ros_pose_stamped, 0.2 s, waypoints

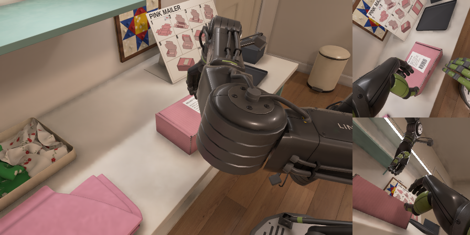R 393 -24 94, 90 -35 -25, 23 -9 97, 35, tips 15 22 125, 21 72 126, 4 72 126, -12 71 121, -28 74 110. L 485 38 176, -14 13 -98, -71 68 19, 42, tips 15 -18 125, 21 -76 126, 4 -76 125, -13 -74 122, -27 -77 109. Base. Camera 274 599 596, 38 -67 -64, -87 -50 0
right_pose: {position: {x: 0.3926, y: -0.0236, z: 0.0938}, orientation: {x: 0.652, y: 0.447, z: 0.347, w: 0.505}}
right_gripper: {position: 0.0348}
right_thumb: {thumb_x: 0.0149, thumb_y: 0.0221, thumb_z: 0.1246}
right_index: {index_x: 0.0209, index_y: 0.0718, index_z: 0.1258}
right_middle: {middle_x: 0.0038, middle_y: 0.0720, middle_z: 0.1258}
right_ring: {ring_x: -0.0124, ring_y: 0.0713, ring_z: 0.1213}
right_little: {little_x: -0.0276, little_y: 0.0742, little_z: 0.1098}
left_pose: {position: {x: 0.4847, y: 0.0378, z: 0.1761}, orientation: {x: 0.393, y: -0.914, z: -0.087, w: 0.040}}
left_gripper: {position: 0.0421}
left_thumb: {thumb_x: 0.0148, thumb_y: -0.0185, thumb_z: 0.1245}
left_index: {index_x: 0.0211, index_y: -0.0756, index_z: 0.1257}
left_middle: {middle_x: 0.0040, middle_y: -0.0755, middle_z: 0.1252}
left_ring: {ring_x: -0.0126, ring_y: -0.0739, ring_z: 0.1220}
left_little: {little_x: -0.0272, little_y: -0.0772, little_z: 0.1094}
base: {forward: 0.0000, left: 0.0000, turn_left: 0.000}

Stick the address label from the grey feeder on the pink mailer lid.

right_pose: {position: {x: 0.3775, y: -0.0334, z: 0.1292}, orientation: {x: 0.646, y: 0.445, z: 0.349, w: 0.512}}
right_gripper: {position: 0.0454}
right_thumb: {thumb_x: 0.0149, thumb_y: 0.0191, thumb_z: 0.1246}
right_index: {index_x: 0.0209, index_y: 0.0748, index_z: 0.1258}
right_middle: {middle_x: 0.0038, middle_y: 0.0750, middle_z: 0.1258}
right_ring: {ring_x: -0.0124, ring_y: 0.0753, ring_z: 0.1213}
right_little: {little_x: -0.0276, little_y: 0.0812, little_z: 0.1098}
left_pose: {position: {x: 0.4832, y: 0.0774, z: 0.1999}, orientation: {x: 0.418, y: -0.906, z: -0.061, w: 0.027}}
left_gripper: {position: 0.0523}
left_thumb: {thumb_x: 0.0148, thumb_y: -0.0155, thumb_z: 0.1245}
left_index: {index_x: 0.0211, index_y: -0.0786, index_z: 0.1257}
left_middle: {middle_x: 0.0040, middle_y: -0.0785, middle_z: 0.1252}
left_ring: {ring_x: -0.0126, ring_y: -0.0789, ring_z: 0.1221}
left_little: {little_x: -0.0272, little_y: -0.0822, little_z: 0.1094}
base: {forward: -0.0001, left: -0.0003, turn_left: 0.000}
